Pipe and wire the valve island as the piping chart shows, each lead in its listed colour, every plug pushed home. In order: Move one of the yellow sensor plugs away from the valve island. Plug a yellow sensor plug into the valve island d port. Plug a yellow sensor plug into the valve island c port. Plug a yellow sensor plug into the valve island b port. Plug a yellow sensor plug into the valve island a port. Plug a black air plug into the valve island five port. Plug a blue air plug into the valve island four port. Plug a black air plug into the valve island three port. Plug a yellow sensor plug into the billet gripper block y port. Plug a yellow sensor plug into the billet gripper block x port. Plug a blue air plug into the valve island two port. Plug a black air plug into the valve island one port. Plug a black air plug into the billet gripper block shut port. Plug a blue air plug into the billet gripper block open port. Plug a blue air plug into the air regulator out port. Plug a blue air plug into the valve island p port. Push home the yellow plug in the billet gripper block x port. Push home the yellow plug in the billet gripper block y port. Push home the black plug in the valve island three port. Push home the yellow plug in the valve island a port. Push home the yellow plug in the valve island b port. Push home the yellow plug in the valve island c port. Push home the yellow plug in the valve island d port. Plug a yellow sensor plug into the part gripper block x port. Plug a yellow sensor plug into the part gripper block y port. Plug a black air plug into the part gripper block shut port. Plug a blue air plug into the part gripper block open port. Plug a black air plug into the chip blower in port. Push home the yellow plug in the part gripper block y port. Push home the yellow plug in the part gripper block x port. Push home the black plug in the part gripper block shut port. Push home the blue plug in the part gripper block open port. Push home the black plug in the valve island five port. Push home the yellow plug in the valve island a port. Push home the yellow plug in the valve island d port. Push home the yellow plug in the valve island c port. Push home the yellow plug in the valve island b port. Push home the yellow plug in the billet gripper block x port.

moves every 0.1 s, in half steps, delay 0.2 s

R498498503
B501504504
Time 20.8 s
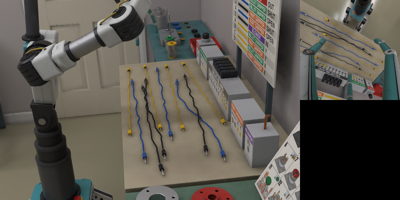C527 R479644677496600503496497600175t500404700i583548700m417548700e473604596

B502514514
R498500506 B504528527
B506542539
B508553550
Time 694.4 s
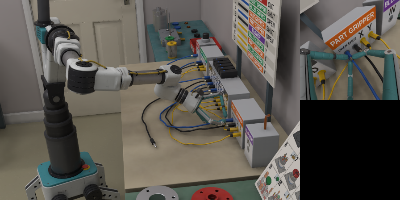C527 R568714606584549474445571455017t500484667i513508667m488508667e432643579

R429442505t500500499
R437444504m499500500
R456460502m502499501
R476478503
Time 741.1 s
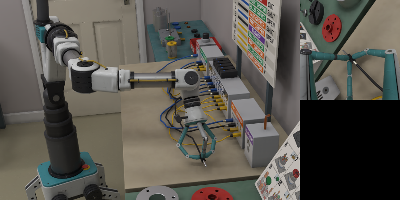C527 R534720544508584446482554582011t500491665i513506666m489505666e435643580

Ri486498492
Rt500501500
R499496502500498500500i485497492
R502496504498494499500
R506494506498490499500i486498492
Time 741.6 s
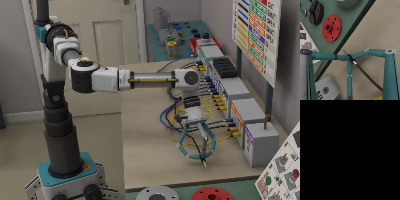C527 R534720544508584446482554582010t500492664i513506666m489505666e435643580

R512492511498482499500
R520490513498474499500
R525486517497466498500i486498493m515498491
R529484517495460497500
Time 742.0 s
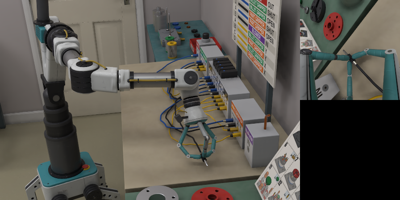C527 R536719544511583446477555580010t500492664i513506666m489505666e435643580

R532484521495458497500
R533486522495456497500t500500501
R534488525498458496500
R533490527498458496500e486506496
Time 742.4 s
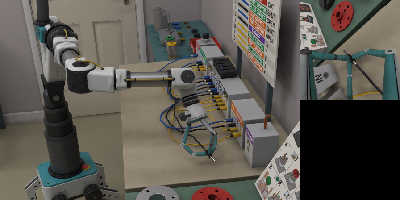C527 R542717548524582448461557572010t500492664i513506666m489505666e432643579

R534494532498458496500
R535496533496456495500
R537496534496456495500i487499493m514498491
R535496533496458495500t500499500
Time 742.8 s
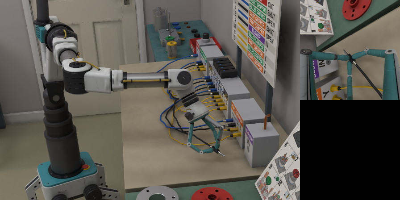C527 R550716553538580454445559559010t500491665i513506666m489505666e429643578

R533498527498460496500t500499501
R530500516499460497500i486498493
R528500502499462497500t500502500i484497492m517497490
R524500492499464497500t500503498
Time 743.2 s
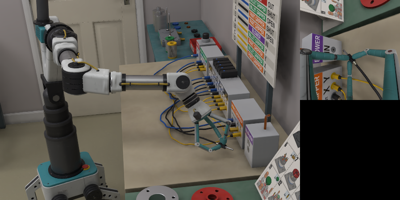C527 R558716559550578463434562542011t500490665i513506666m489505666e428643578

R519500486499470497500i485497492m516498490
R516500484501476498500t500502499i486497493m516498491
R510498485501482498500
R507496490501488498500i485496492m517498490
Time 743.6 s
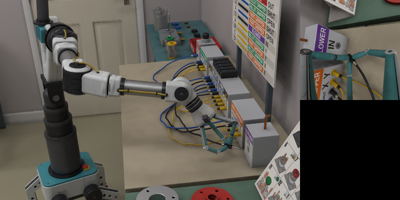C527 R563717560557578474427563527011t500491665i512507665m489505666e428643578

hold
Ri486497493m516498490
hold
hold
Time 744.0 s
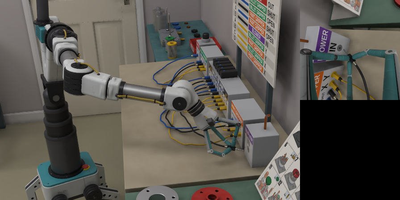C527 R565717558560578480425563521010t500492665i512507665m489505666e429644578

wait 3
R495498504t500500501
Rm516499490
hold
R497496505
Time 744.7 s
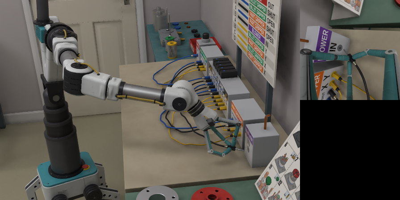C527 R565717558560578480425563521011t500491665i512507665m489505666e429644578

Ri487497493m516499491
Rm515499491
hold
Ri487497494
hold
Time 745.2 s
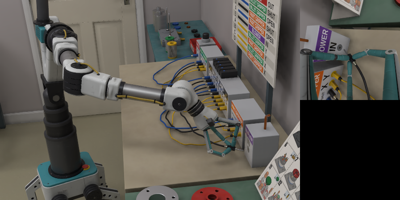C527 R565717558560578480425563521011t500491665i513507666m489505666e429644578

R499496502498496496500
R501494503497492491500m515499492
R503494502494488487500
R506492502496486485500
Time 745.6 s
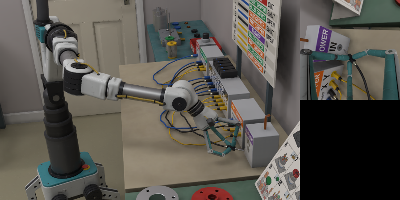C527 R566717558560577480425563520011t500491665i513507666m489505666e429644578

R507494500496488488500
Ri488497494m514499492
R502494501
hold
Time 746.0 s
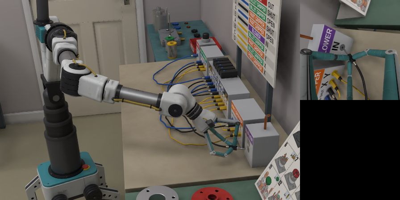C527 R567716558567572483429569513011t500491665i512507666m489505666e427644577

hold
R497496505
Ri488497495
hold
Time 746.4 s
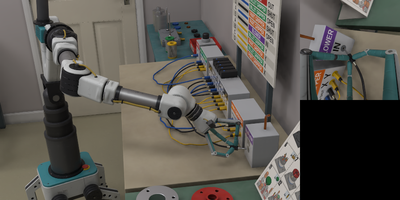C527 R568716558568571483430570512011t500491666i512507665m489505666e427644577

hold
Rt500500499
hold
Rt500501499
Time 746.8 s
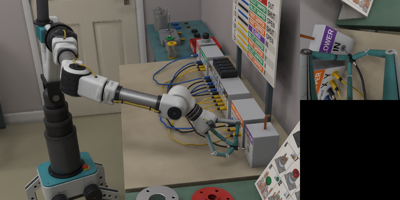C527 R568716558568571483430570512011t500491666i512507665m489505666e427644577

Rt500502499i486496494m517498490
Rt500503499i485495493m518497489
hold
R498496503i486496494m517498489
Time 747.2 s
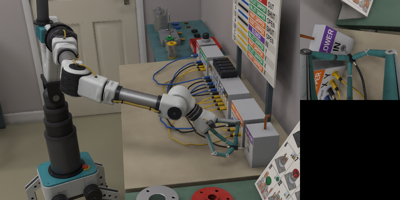C527 R568716558568571483430570512011t500491665i512507665m489505666e427644577

R498498506t500501500m517498490
R500498507i487497495
R500498507
R501496506t500500501m516499490
